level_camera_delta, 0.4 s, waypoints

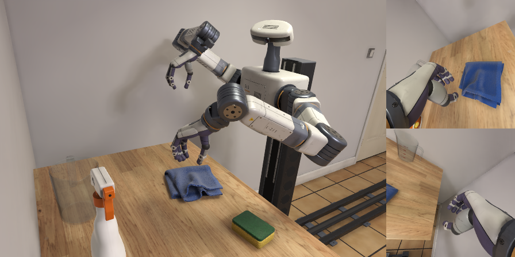R -41 254 1075, 0 100 0, -98 0 -22, 32, tips 15 23 125, 21 70 125, 4 70 125, -13 71 122, -28 73 109. L 14 376 707, -2 100 3, 85 4 -52, 32, tips 15 -23 124, 21 -70 125, 4 -70 125, -13 -71 121, -28 -72 110. Camera 521, 2 38 93, 100 -4 0

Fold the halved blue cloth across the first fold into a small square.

R500500500500500500501t500500500i500500500m500500500r500500500l500500500 L488530493499441498499t500500500i500500500m500500500r500500500l500500500
